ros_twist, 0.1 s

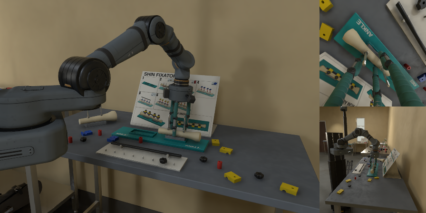R 621 183 901, -6 0 -100, -74 -67 5, 53. Base. Camera 109 -679 1273, 43 87 -26, 90 -44 2

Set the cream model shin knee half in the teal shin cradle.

twist: {linear: {x: 0.001, y: 0.000, z: 0.050}, angular: {x: 0.00, y: 0.00, z: 0.00}}
gripper: {position: 0.053}
cmd_vel: {linear: {x: 0.000, y: 0.000}, angular: {z: 0.00}}
